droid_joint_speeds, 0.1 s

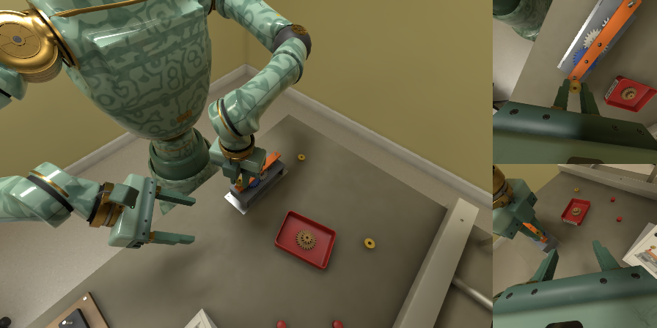R joints 49 74 -45 127 -114 50 -16, 484 -224 175, 51 58 -64, 75 -66 0, 66. L joints 88 -1 -83 80 -142 116 152, 471 -68 113, 2 1 -100, 93 36 2, 21. Torso joints 286. Base. Camera 677 -265 588, -39 42 -82, 73 68 0

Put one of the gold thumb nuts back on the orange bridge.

[0.00, 0.00, 0.00, 0.00, 0.00, 0.00, 0.00, 0.40, -0.11, 0.02, -0.04, 0.03, -0.05, -0.08, 0.06, 0.86, 0.000, 0.000, 0.000, 0.00]
